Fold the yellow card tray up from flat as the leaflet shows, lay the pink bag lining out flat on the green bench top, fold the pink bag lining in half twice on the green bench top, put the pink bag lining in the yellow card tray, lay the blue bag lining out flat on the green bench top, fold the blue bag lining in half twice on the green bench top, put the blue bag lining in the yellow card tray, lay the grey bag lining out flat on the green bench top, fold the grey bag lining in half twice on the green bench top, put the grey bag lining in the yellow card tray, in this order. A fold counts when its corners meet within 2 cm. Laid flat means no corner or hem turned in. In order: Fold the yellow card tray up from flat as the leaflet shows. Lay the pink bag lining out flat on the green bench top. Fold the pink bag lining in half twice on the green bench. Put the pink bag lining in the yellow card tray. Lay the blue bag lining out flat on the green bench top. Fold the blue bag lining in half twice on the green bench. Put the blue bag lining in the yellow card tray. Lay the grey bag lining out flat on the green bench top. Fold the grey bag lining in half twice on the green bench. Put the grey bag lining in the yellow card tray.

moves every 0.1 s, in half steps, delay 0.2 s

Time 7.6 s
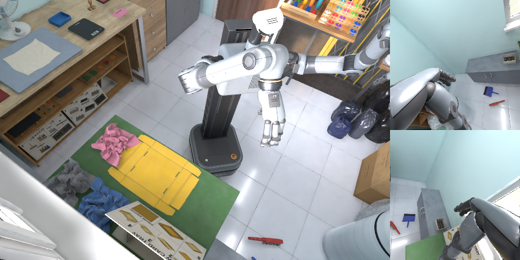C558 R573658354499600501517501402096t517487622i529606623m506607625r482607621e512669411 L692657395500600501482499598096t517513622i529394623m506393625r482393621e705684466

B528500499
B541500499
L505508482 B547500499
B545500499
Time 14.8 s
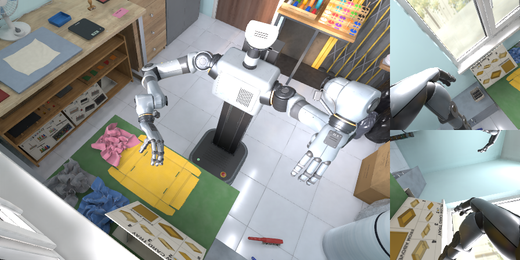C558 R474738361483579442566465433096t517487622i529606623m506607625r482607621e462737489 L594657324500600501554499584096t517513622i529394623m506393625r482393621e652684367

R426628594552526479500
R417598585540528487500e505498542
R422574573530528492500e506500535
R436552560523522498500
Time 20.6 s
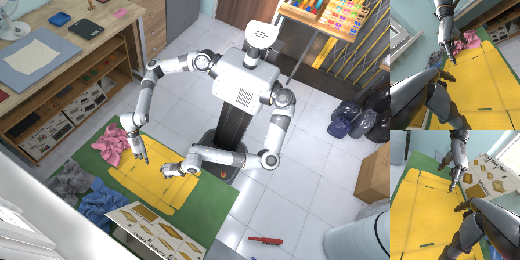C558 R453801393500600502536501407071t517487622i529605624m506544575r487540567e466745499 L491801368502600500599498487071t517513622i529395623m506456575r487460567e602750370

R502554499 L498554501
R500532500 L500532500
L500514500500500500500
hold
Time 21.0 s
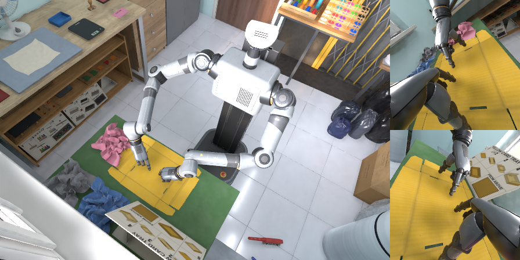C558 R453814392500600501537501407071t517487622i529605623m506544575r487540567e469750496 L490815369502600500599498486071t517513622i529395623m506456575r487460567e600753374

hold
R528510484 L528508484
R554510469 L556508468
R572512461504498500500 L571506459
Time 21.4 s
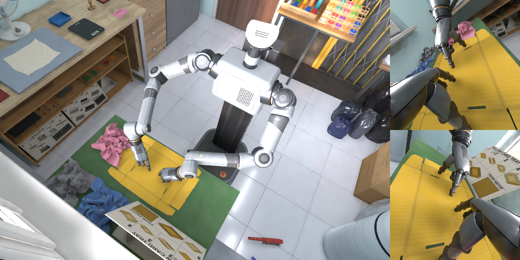C558 R454815392499600500537500407072t517487622i529605623m506544575r487540567e469750496 L490815369501600500599499486072t517513622i529394623m506456575r487460567e602754373

R575512461 L575508457i499504501
R576512463 L576508459i499505502
R575512470i500498500 L575508466i499506502
R575512477i500497501 L576508474i499507502
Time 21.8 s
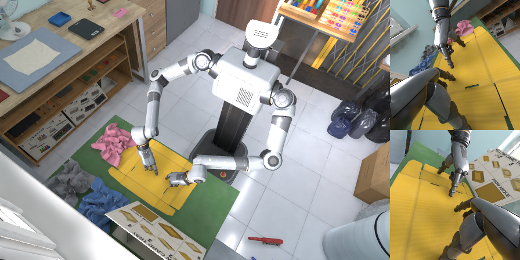C558 R468815384500600500537500407072t517486622i529606623m506544575r487540567e471754492 L504815361501600500599499486072t517513622i529392622m506456575r487460567e616754370

R579512484t501502501i500495502 L579508479i499509503
R581514492i499493502 L580508486i499510503
R581514498i499492502 L582510491i499511503
R580514501i499491502 L582510496i499512503
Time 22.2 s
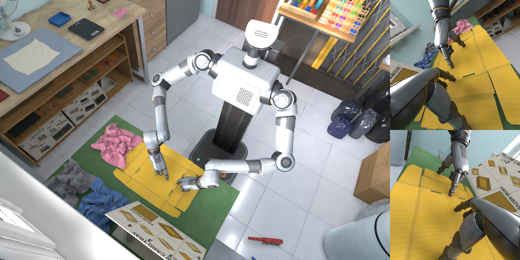C558 R483814379500600500537500407072t517487622i529605624m506544575r487540567e474758489 L519815356501600500599499486071t517513622i529394623m506456575r487460567e631752369

R581516503i499491502 L583510497i499512503e571478503
R582516504i499490503 L583510497i499512503
R579516506i499490502 L579510497i499512503
R552516506i499490502 L554510496i499512503
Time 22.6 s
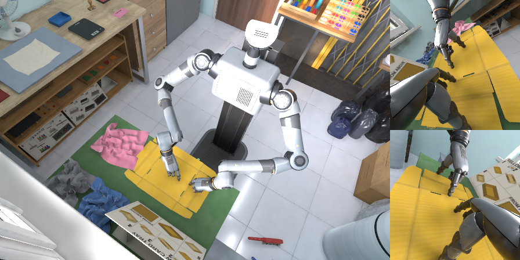C558 R499814378500600499537499407070t517487622i529602624m506544575r487540567e478763489 L535815356500600500599500486070t517513622i529398624m506456575r487460567e646748370

Rt500501500i499491502 Li499511502
R504518505t499500500i499492502
Ri499492502
Rt499499500
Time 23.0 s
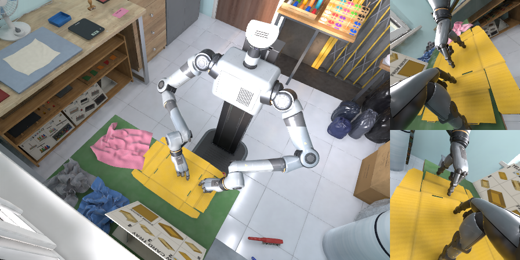C558 R508814378501600498537498407067t517488622i528598626m506544575r487540567e480765488 L543815356499600500599501486068t517513622i528401625m506456575r487460567e651746371

hold
hold
hold
Ri499494501
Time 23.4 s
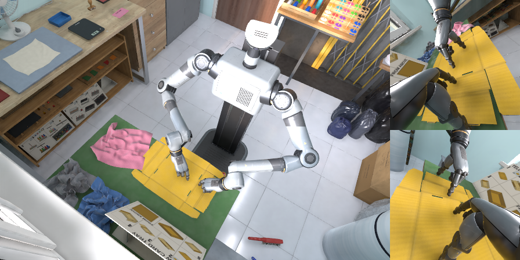C558 R508814378501600498537498407067t517487622i528598626m506544575r487540567e480765488 L543815356499600500599501486068t517513622i528401625m506456575r487460567e651746371

hold
hold
Ri499495501
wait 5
Rt501500500i500495501
hold
Ri500496501
hold
hold
hold
hold
Ri500497500
hold
Rt500500499
hold
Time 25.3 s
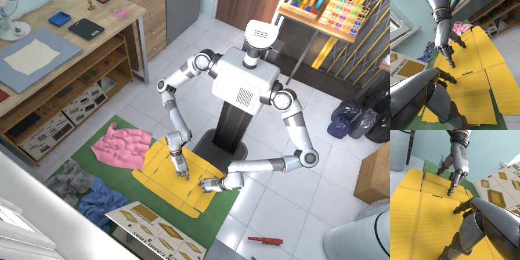C558 R508814378501600498537498407068t517487622i528599625m506544575r487540567e480765488 L543815356500600500599501486068t517513622i528401625m506456575r487460567e651746371

Ri500496501
Rt499499500i499495501
Rt500500501i500494501
Ri499493502
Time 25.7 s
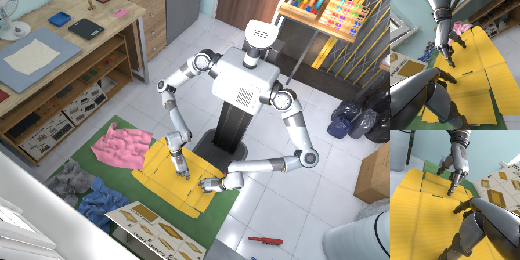C558 R508814378501600498537498407068t517487621i528599625m506544575r487540567e480765488 L543815356500600500599501486068t517513622i528401625m506456575r487460567e651746371

hold
Ri499492502
hold
hold
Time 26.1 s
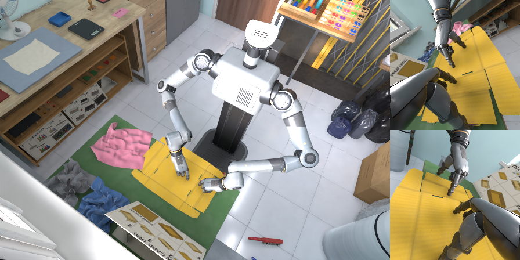C558 R508814378501600498537498407068t517487622i528598625m506544575r487540567e480765488 L543815356500600500599501486068t517513622i528401625m506456575r487460567e651746371

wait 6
Ri500494501
hold
hold
hold
hold
Rt499500500
hold
Ri499493501
hold
hold
Rt501500500
Ri499492502
hold
hold
hold
hold
hold
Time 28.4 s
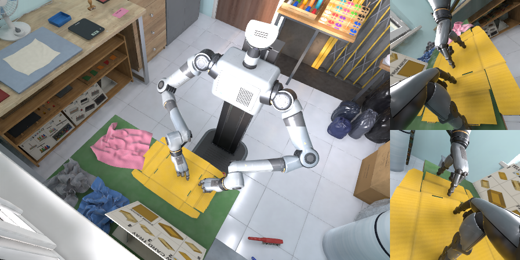C558 R508814378501600498537498407068t517487622i528598625m506544575r487540567e480765488 L543815356500600500599501486068t517513622i528401625m506456575r487460567e651746371

Ri499493501
hold
Ri500494501
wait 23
Ri499493501
hold
hold
hold
hold
Ri499492502
hold
hold
hold
hold
Ri499493501
hold
R496500506508500503500i500494501 L504502498
R487464511508504503500 L500478500
R464444518506512504500 L487466506
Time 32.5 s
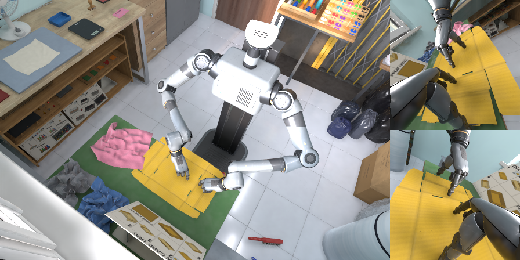C558 R508814378501600498537498407068t517487622i528598626m506544575r487540567e480765488 L543815356500600501599500486068t517513622i528401625m506456575r487460567e651746371

R432456529503524501500i501507499 L468472516i500495500
R407484541500534500500i501511497 L457488525499498498500i501488498
R397496544500538500500i501511497 L452496525i501487497
R398498541501536502500 L452496525
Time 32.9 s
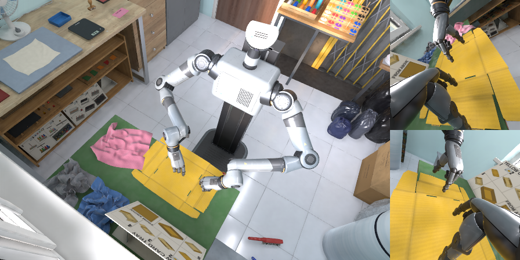C558 R495805384500600501521501402068t517487622i528600626m506544575r487540567e477761496 L538810359502600500599498487067t517513622i528403626m506456575r487460567e648747370

R398498541501536502500 L454496525500498500500
R400498542501536502500 L454498525
R400496542500536500500 L452496525
R398496541500538500500 L452496525500498500500
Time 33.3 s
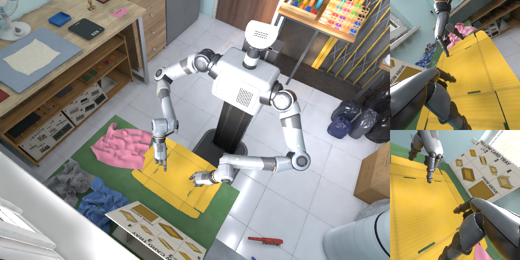C558 R475805392500600501497501400069t517487622i529601625m506544575r487540567e476758507 L529809363502600500599498488071t517513622i529395624m506456575r487460567e639751369

R399496540501538502500 L453498523
R406508539501534502500 L457502521498498501500
R418526533500530500500 L463514520
R441546524500522500500 L472528516501498502500
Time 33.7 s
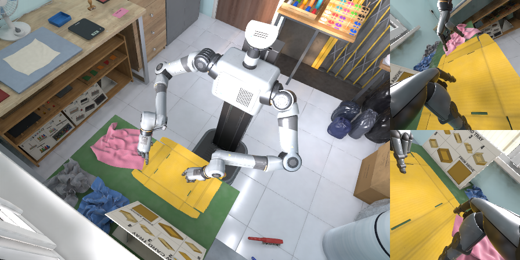C558 R454804401501600501470501405069t517487622i529601625m506544575r487540567e476756513 L519808368503600500599497489071t517513622i529395624m506456575r487460567e630754370

R470556512 L486540507
R490550503501502502500 L508538498
R489526496 L537520493
R485512496i501505498 L558510492
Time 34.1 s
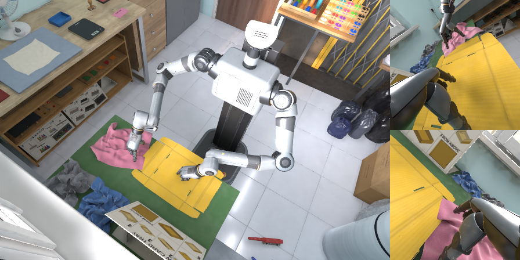C558 R443814405502600501458502409069t517487622i529601625m506544575r487540567e479758513 L514814371502600501599498490071t517513622i529395624m506456575r487460567e627757372

R479512494i501505498 L562508490
R476510487i501506498 L561506488
R472510478 L563506487i500504501
R471510467i501506498 L564506489500498496500
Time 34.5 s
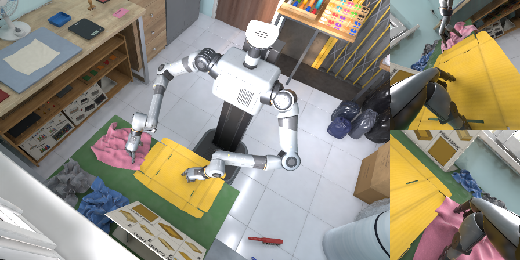C558 R440815404501600500458500409070t517487622i529602625m506544575r487540567e478758510 L525815370501600500599499490072t517513622i529392623m506456575r487460567e638755372

R470508461 L562506490i500504502
R474508466 L551506491501498497500
R487506482i500499500 L530506494
Ri500498501
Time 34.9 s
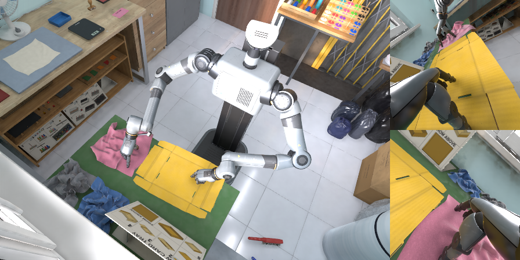C558 R434815397501600500458501409073t517487622i529609622m506544575r487540567e475758502 L538815367501600500600499491072t517513622i529394623m506456575r487460567e649751374

Ri500497501 Li499505502
Ri500496502 L502506499
Ri500495502
Li499506502
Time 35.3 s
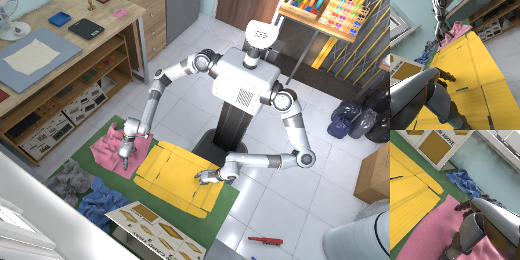C558 R433815396501600500458500409073t517487622i529609622m506544575r487540567e475758501 L540815367501600501600499492072t517513622i529394623m506456575r487460567e651751374

Ri499494502
hold
Ri500494502
hold
Ri500494502
hold
Ri499493502 Li499506502
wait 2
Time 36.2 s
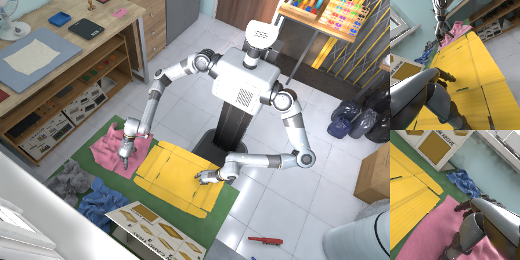C558 R432815396500600500458500409072t517487622i529606623m506544575r487540567e475758501 L540815367501600501600499491072t517513622i529394623m506456575r487460567e650751374

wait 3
Li499506502
hold
Ri500494501 Lt500499500
Ri499493502
Ri499492502
Ri499491502
Ri499490502
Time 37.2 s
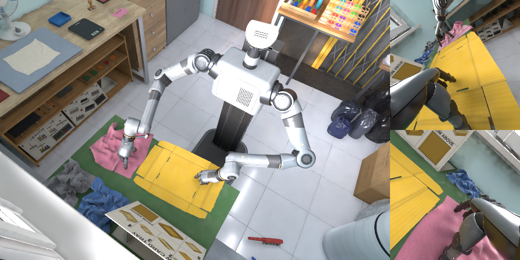C558 R432815396500600500458500409071t517487622i529604624m506544575r487540567e475758501 L540815367501600501600499491071t517513622i529396624m506456575r487460567e650751374

Ri499490502
Ri499491502
Ri499490502 Lt500501500
Li500504501
hold
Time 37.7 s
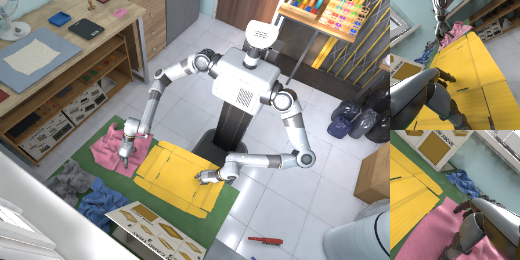C558 R432815395500600499458500409068t517487622i528599625m506544575r487540567e475758501 L540815367501600501600499491070t517513622i529395624m506456575r487460567e651751374

hold
Ri499493502 Lt500499500
hold
Li500501500
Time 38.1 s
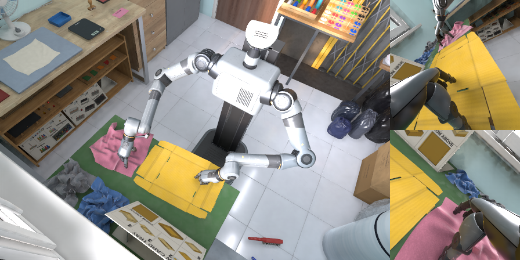C558 R432814395500600499458500409067t517487622i528597625m506544575r487540567e475758501 L540815367500600501600500491070t517514622i529397625m506456575r487460567e651751374

hold
Ri500494501 Li500499500
Ri500495501
Ri500496500 Li500499499
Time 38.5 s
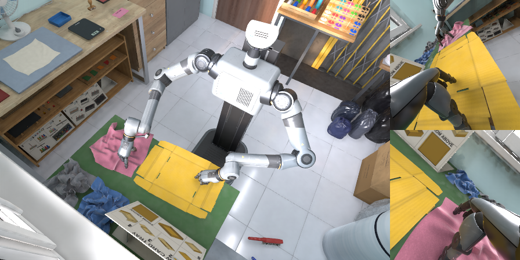C558 R432814395500600499458499409067t517487622i528596626m506544575r487540567e475758501 L540815367500600501600500491070t517513622i529397625m506456575r487460567e651751374

hold
Ri500497500
Li500499499
hold
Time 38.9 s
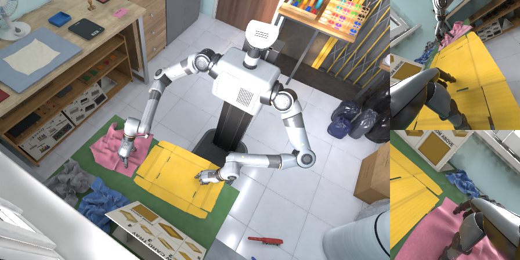C558 R432814396500600499458500409067t517487622i528597625m506544575r487540567e475758501 L540815367501600501600499491070t517513622i529396624m506456575r487460567e651751374

Ri500495501
Li500498499
hold
Ri500494501
Ri499493502
Li500497498
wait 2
Li500496498
Ri500495500
Ri500496500
Ri500497500 Li501495497
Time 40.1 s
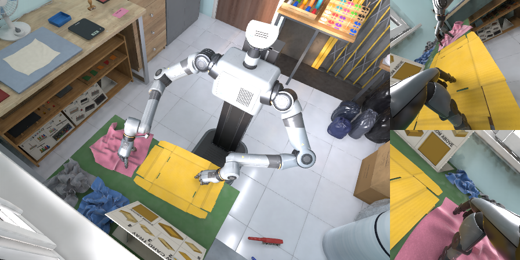C558 R432814395500600499458499409067t517487622i528596626m506544575r487540567e475758501 L540815367501600501600499491070t517513622i529395624m506456575r487460567e651751374

hold
Li501495497
Ri500495501 Li501495497
Lt500501500i501494497
hold
Ri500494501
Lt500500499i501494497
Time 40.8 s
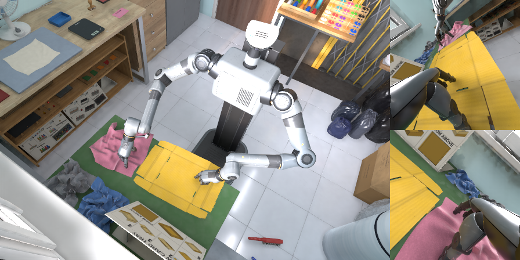C558 R432814396500600500458500409067t517487622i528597625m506544575r487540567e475758501 L540815367501600501600499491071t517513622i529394623m506456575r487460567e651751374

Ri499493502
hold
Lt500499500
Lt500500501
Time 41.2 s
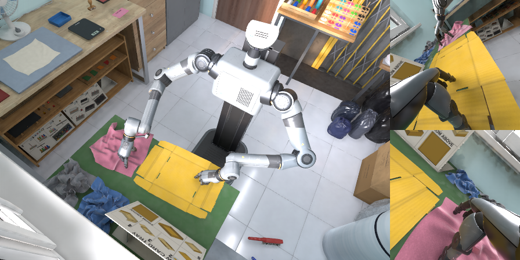C558 R432814395500600499458500409067t517487622i528596626m506544575r487540567e475758501 L540815367501600501600499491073t517514621i529393623m506456575r487460567e651751374

Ri500495500 Lt500500501
Ri500496500
Ri500497500
R504502498 L494494496499498498500t500499500
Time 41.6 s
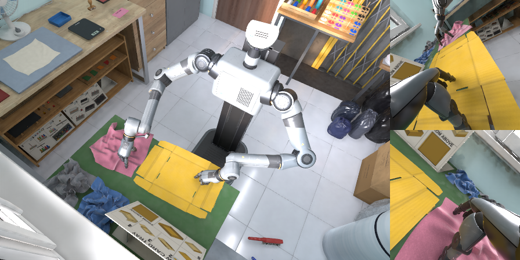C558 R432814395500600499458499409067t517487622i528596626m506544575r487540567e475758501 L540815367501600500600499491073t517513622i529392623m506456575r487460567e651751374

R512476488507498496500 L484468486500492496500
R521456470507496496500 L469452468501482493500i500497498
R531462454508496498500i501506499 L458462454501472493500i500501500
R538482446508494498500i501511498 L451484444501468493500i500502501
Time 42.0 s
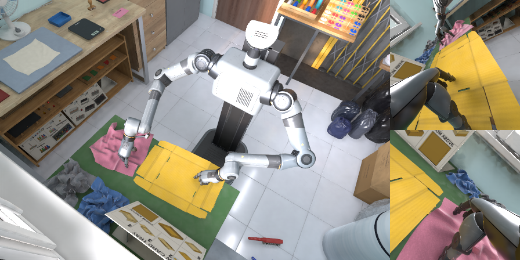C558 R434811394501600502459502409065t517487622i528593626m506544575r487540567e474757499 L538811365503600501600497496073t517513622i529392623m506456575r487460567e648750372

R541490442507494496500i501511498 L446492439501466493500
R539492443507494496500 L446492439501466493500i500499500e431502487
R539494443507494496500 L445492442501464493500e429498488
R539492443507494496500 L445492442501466493500
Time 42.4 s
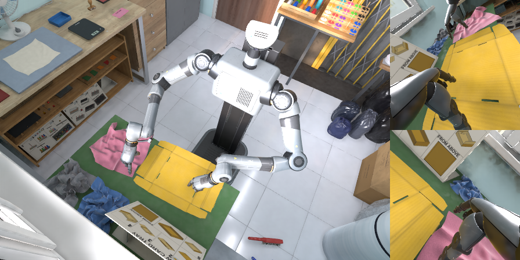C558 R442807383503600507462508408071t517487622i529604624m506544575r487540567e473757487 L527807353508600504598491519071t517513622i529395624m506456575r487460567e634752369

R541492442507494496500 L447494441501466493500
R539494443508494498500 L447496441501466493500
R535504448506494499500 L451504444501468493500
R528518457504496498500 L459518453500474496500
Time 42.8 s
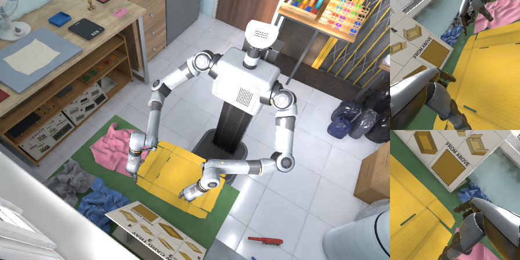C558 R451805370505599513467514407071t517487622i529604624m506544575r487540567e475756473 L516806341513599508589485543071t517513622i529394624m506456575r487460567e617751368

R515538477 L479540475499484498500
R510544497 L498546496
R517526516500500500500 L513528514
R527508524 L524508522
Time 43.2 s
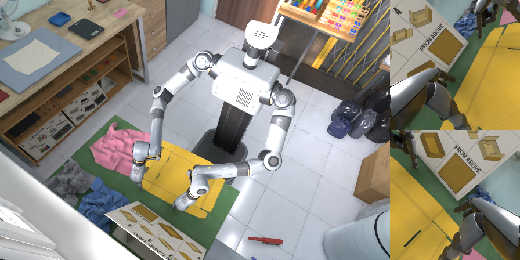C558 R456811363506598517470517406071t517487622i529604624m506544575r487540567e478757467 L509811333515598511580481557071t517513622i529394624m506456575r487460567e607751370

R534504528 L531502518
R536502525i500501500 L531502509
R537502522 L528500507i500501500
R537504522 L529500508
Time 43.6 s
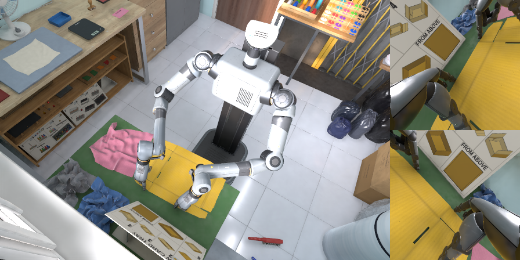C558 R461813368505599516469517406071t517487622i529605624m506544575r487540567e478760473 L514813336514598510581482557071t517513622i529394623m506456575r487460567e614754370

R538502524 L530500507
R532502520e498504519 L526502507
R519502511
Ri500498501 L503500501
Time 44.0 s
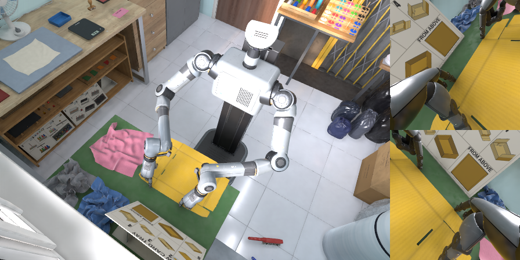C558 R469813372506599516469517406072t517487622i529607623m506544575r487540567e479762478 L520813338514598510581482557071t517513622i529395623m506456575r487460567e621755370

hold
Ri500497501
hold
hold
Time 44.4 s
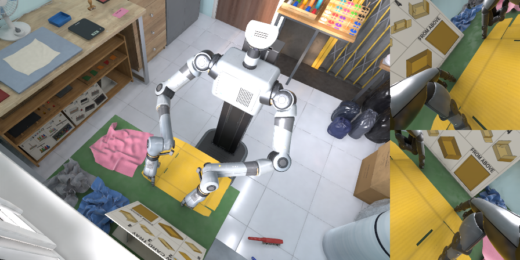C558 R470813373506599516469517406072t517487622i529606623m506544575r487540567e479762478 L521813338514598511581482556071t517513622i529395623m506456575r487460567e621755370

hold
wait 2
Ri500501500
hold
hold
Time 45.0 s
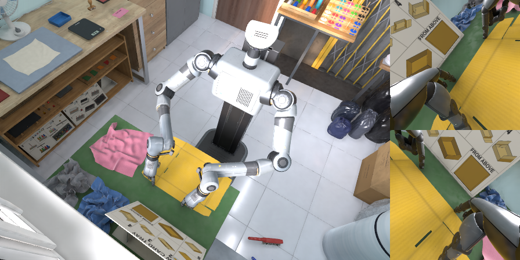C558 R470812373506599516469517406070t517487622i529604624m506544575r487540567e479762478 L521813338514598511581482556071t517513622i529395623m506456575r487460567e621755370

Ri500501500
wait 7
Ri500502499
hold
hold
hold
hold
hold
Ri500503499
R500494500t500510502i500496501 L500492500t500492502i499509502
R500472500t500516501i499490501 L500470500t500487502i499515502
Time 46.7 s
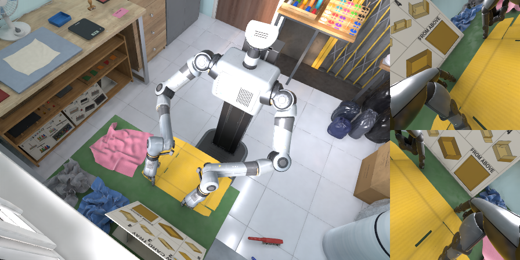C558 R470812373506599516469517406071t517487622i529604624m506544575r487540567e479762478 L521813338514598511581482556071t517513622i529395623m506456575r487460567e621755370

R504460494502498499500t500517497 L507460514497502504500t500486501i499516498e520486490
R515472477505492496500t500512494i499489499 L525476550494506510500i499511494
R525492464506490490500t500511487i499489493 L541502580492508515500t500495500i499510488
R531502458507488488500t500510487i499488488 L548512590491508518500i500510486
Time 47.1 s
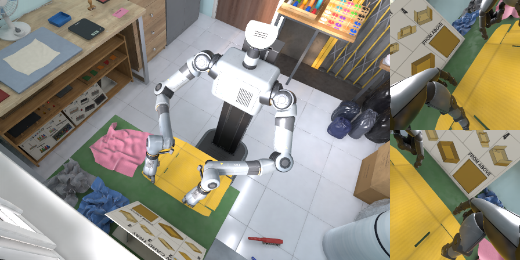C558 R471807371507598518472519406047t518505621i528593625m506544575r487540567e478760476 L523807343511599508582486555048t517499625i527413623m506456575r487460567e627754370

R528504457507488488500t499504493i499488485 L549512592491510518500t500503500i500506499m500500499r500500499
R526504458506488490500t500503495i500497493 L546512595491510518500t500502499i500499499r500499500
R527502460506490490500i500497495 L546514595491510518500t500497496i500501497
R529502459505490488500t500505498i500499501m500500499r500500499 L546512594491510518500t500494493
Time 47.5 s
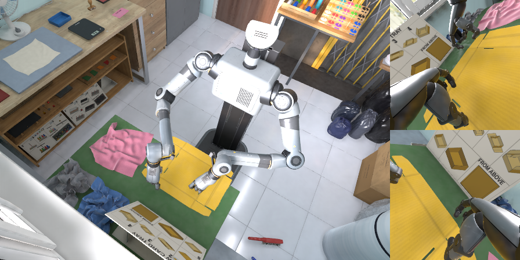C558 R478808362513596524482526405031t517514609i527578611m506544575r487540567e480758464 L533809362498600500586501550044t517499625i527421615m506456575r487460566e646760379

R530502456505488488500t500501500i500500499r500500499 L546512594491510518500t500492489e572512561
R528504457505488488500t500503500i500498500 L548514594491510518500t500489487i500499500r500501500
R528504457505490488500t500499500i500499498r500500501 L547514593491510518500t500486498i499509497m500500499r500500498
R528504457505490488500r500500501 L546514594491510518500t500502501i500501500m500500501r500501500
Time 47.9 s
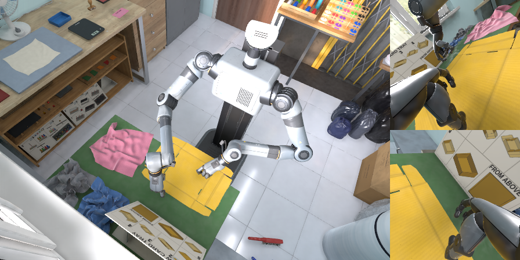C558 R484809353519593530493532406028t517517608i527578610m506544575r487540566e484754451 L542812381485599494588516544033t517489614i527423609m506456574r487459567e661763392

R525504461506490490500 L542518586492508515500t500500496m500500501
R519510471504492494500t500499500 L534524566493506512500t501495495i500503499m500500499r500500499
R513518480503496496500 L520530541495504509500t500503498i500498500m500501500r500499500e525498552
R505522493501498497500 L510536520t500501499m500501500e507502528
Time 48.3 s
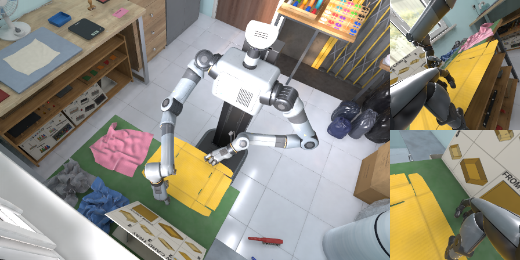C558 R490810345524590536502537407028t517516608i527576609m506544574r487540567e491748438 L551815398473596489588529537027t517484610i527425609m506456575r487460566e674763411

R501522497 L503536505500502500500t499502498m500500501r500500501e497508517
R498524501 L500536500t500499497
R503520505 L500530500
R512512521 Li500499501
